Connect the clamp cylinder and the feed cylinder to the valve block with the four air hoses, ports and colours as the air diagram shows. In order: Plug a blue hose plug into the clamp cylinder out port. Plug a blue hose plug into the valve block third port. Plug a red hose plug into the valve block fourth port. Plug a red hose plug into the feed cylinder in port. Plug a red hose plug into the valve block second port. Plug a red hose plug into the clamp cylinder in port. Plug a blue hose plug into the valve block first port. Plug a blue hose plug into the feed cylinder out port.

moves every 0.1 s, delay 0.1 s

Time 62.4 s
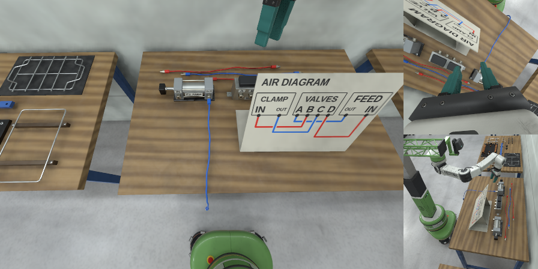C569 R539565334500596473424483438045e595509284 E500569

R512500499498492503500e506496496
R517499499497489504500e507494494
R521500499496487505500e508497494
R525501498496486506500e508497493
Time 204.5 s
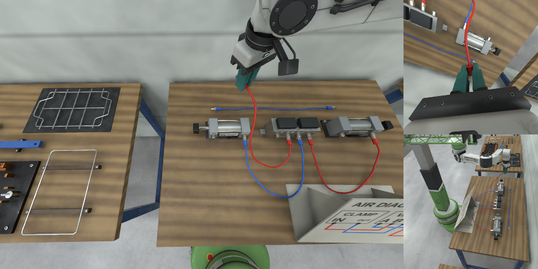C569 R529585317499600500415500447013e602507279 E500569

R502492466500515500500
R496503466499515500500
R489515469499514500500
R485524473500512500500
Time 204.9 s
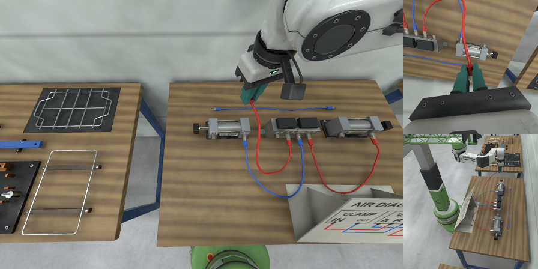C569 R529584304500600500406500467013e607502274 E500569

R483529478500510500500e489517514
R482532480500509501500
R481533482500509501500
R482533483500508500500
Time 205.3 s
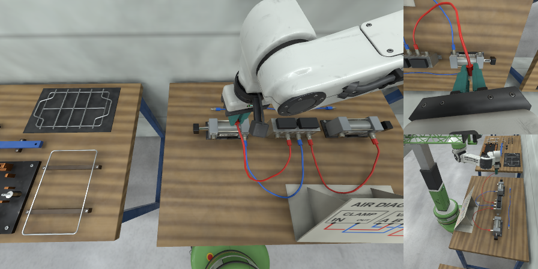C569 R521597294499600500402499481013e603509279 E500569

R482533485500507500500e483528515
R482533486500507500500
R485529489500506500500
R488522492500504500500
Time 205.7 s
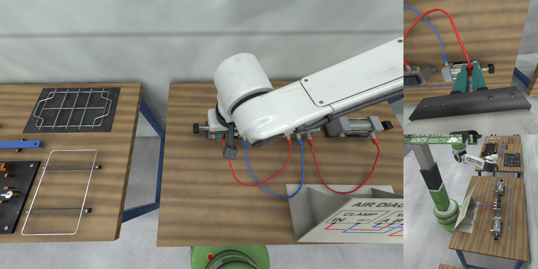C569 R514610288500600500400500492013e596521286 E500569

R492514494500502501500
R495509496500502500500
R497504499500501500500
R499501500
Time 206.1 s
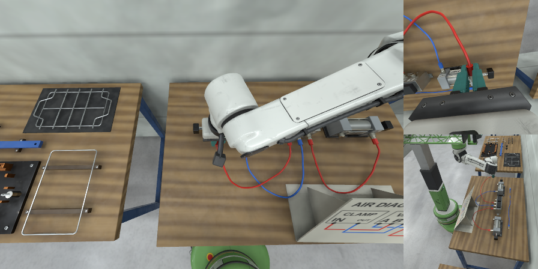C569 R510616286499600500400499496013e592529288 E500569

hold
hold
hold
R500502499
R500506499
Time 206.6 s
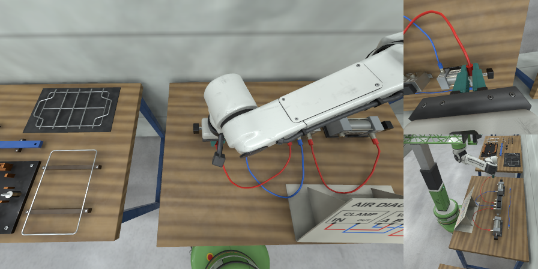C569 R510616286499600500400499496013e592529288 E500569

R499512499500501500500
R499517499e496511501
R498524498500501500500
R497529498500501500500
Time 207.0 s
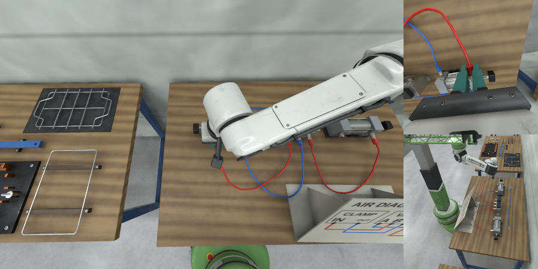C569 R510622286499600500400499497013e591533288 E500569

R497532498500502500500
R497531498e494523499
R497526498
R498520498501501500500
